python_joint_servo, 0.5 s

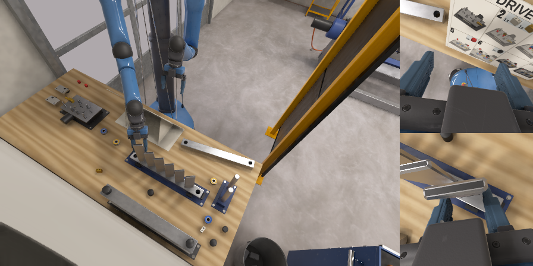R joints -17 37 44 -8 -50 15, 727 -42 962, 52 5 -85, 9 -100 0, 47. L joints -15 2 133 0 -112 -2, 453 115 1134, 36 -10 -93, -29 -96 -1, 94. Torso joints 843. Base. Camera 1206 180 1884, -54 8 -84, 2 100 9
right.servo_j([-0.298, 0.640, 0.777, -0.137, -0.877, 0.262])
right.gripper.move(0.047)
left.servo_j([-0.265, 0.034, 2.313, -0.002, -1.962, -0.034])
left.gripper.move(0.094)
torso.move(0.843)
base.move(0.000, 0.000, 0.000)

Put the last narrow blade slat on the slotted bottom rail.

right.servo_j([-0.298, 0.674, 0.648, -0.152, -0.778, 0.283])
right.gripper.move(0.034)
